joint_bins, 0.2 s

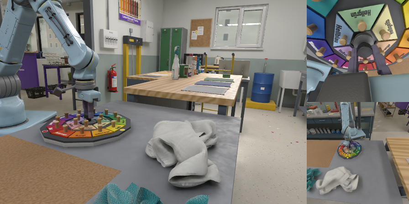R joints 16 25 -4 116 -9 45 -75, 478 -138 58, 1 0 -100, 68 -73 1, 29. Torso joints 436. Base. Camera 734 -825 268, -2 97 -23, 100 3 3

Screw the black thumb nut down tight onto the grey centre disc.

125 128 125 128 129 128 138 84 128 128 128 128
